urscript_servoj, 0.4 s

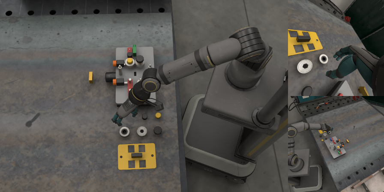R joints -72 28 -37 100 48 26 -43, 424 370 73, 0 0 -100, 65 76 0, 47, tips 13 9 104, 20 69 105, 5 69 105. Torso joints 505. Base. Camera 216 764 1215, 14 -40 -91, -93 -36 1
servoj([-1.2653, 0.4879, -0.6403, 1.7404, 0.8429, 0.4583, -0.7565])
rq_move(107)
set_thumb([0.013, 0.009, 0.104])
set_index([0.020, 0.069, 0.105])
set_middle([0.005, 0.069, 0.105])
set_torso([0.505])
set_base([0.000, 0.000, 0.0000])

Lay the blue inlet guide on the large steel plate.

servoj([-1.6264, 0.3505, -1.0750, 1.9141, 0.5732, 0.4466, -0.3265])
rq_move(106)
